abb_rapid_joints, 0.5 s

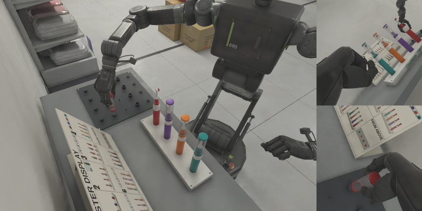R joints 57 70 -58 94 77 -51 2, 515 -388 110, 0 0 -100, 94 33 0, 22, tips 15 29 124, 24 65 125, 6 66 125, -10 42 57, -22 41 52. L joints 13 83 -51 111 29 39 19, 387 249 118, 55 -57 -61, -25 59 -77, 0, tips 35 -65 102, 21 -42 64, 6 -40 64, -10 -38 59, -22 -37 55. Torso joints 276. Base. Camera 916 159 741, -57 -40 -72, -59 80 2
T_ROB_R: MoveAbsJ [56.5,70.4,-58.4,94.3,77.0,-50.8,2.1], vmax, fine, tool0;
T_ROB_R: g_MoveTo 21.9;
T_ROB_R: Set_thumb [15.4,28.6,124.1];
T_ROB_R: Set_index [23.8,65.5,125.0];
T_ROB_R: Set_middle [5.7,65.6,124.9];
T_ROB_R: Set_ring [-10.0,42.2,56.7];
T_ROB_R: Set_little [-21.7,41.4,51.6];
T_ROB_L: MoveAbsJ [13.4,82.6,-51.0,110.7,29.1,38.5,18.9], vmax, fine, tool0;
T_ROB_L: g_MoveTo 0.0;
T_ROB_L: Set_thumb [34.7,-65.1,102.2];
T_ROB_L: Set_index [20.7,-42.2,63.7];
T_ROB_L: Set_middle [5.8,-39.8,64.2];
T_ROB_L: Set_ring [-9.9,-37.7,58.8];
T_ROB_L: Set_little [-22.1,-37.4,54.9];
Set_torso [276.2];
Set_base [0.0,0.0,0.0];

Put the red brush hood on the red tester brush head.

T_ROB_R: MoveAbsJ [65.3,72.1,-57.2,97.2,80.5,-60.4,3.5], vmax, fine, tool0;
T_ROB_R: g_MoveTo 6.8;
T_ROB_R: Set_thumb [16.6,44.4,119.8];
T_ROB_R: Set_index [22.8,57.8,123.2];
T_ROB_R: Set_middle [6.2,58.0,122.1];
T_ROB_R: Set_ring [-10.1,41.9,56.8];
T_ROB_R: Set_little [-21.3,41.4,51.5];
T_ROB_L: MoveAbsJ [13.4,82.7,-50.9,110.7,29.2,38.5,18.8], vmax, fine, tool0;
T_ROB_L: Set_thumb [34.7,-64.9,101.4];
T_ROB_L: Set_middle [5.8,-39.8,64.1];
T_ROB_L: Set_ring [-10.0,-37.7,58.7];
T_ROB_L: Set_little [-21.7,-37.1,54.9];
Set_base [-0.1,0.0,0.0];
